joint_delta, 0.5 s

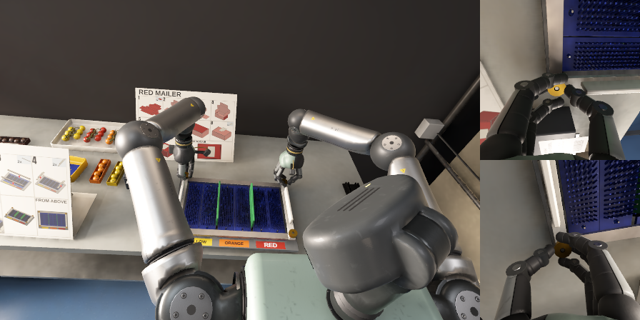R joints 109 3 -123 62 -73 36 64, 625 -68 45, -9 0 -100, 12 99 -1, 23, tips 0 -17 145, 23 3 142, 0 23 148, -23 2 142. L joints 113 29 -131 66 -75 32 117, 627 333 43, -9 1 -100, -99 8 9, 22, tips 0 15 144, 23 2 139, 0 -25 147, -23 2 140. Torso joints 671. Base. Camera -83 214 806, 73 -9 -68, -2 -99 11

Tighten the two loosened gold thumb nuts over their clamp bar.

R499498499497500500502485t500517493i500500501m500474490r500500501 L523477432506555550210484t500479490i500496502m500531489r500498501 B500500500
